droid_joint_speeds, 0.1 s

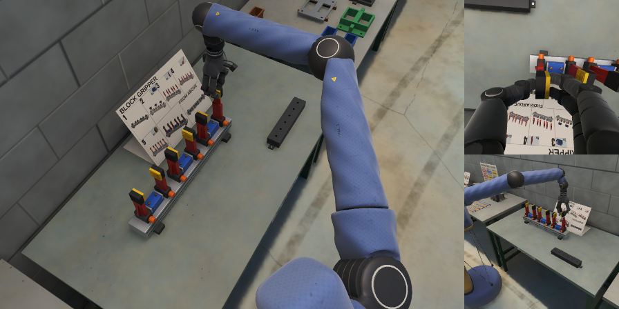R joints 115 41 -129 63 -79 25 2, 917 -568 284, 0 -1 -100, -27 96 0, 19, tips 0 -20 176, 15 21 178, -15 22 177. Torso joints 730. Base. Camera 107 147 1379, 41 -40 -82, -70 -71 0

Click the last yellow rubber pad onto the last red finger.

[-0.03, -0.01, 0.00, -0.03, 0.02, 0.00, -0.01, 0.97, 0.000, 0.000, 0.000, 0.000, 0.000, 0.000, 0.000, 0.000, 0.000, 0.000, 0.000, 0.000, 0.00]
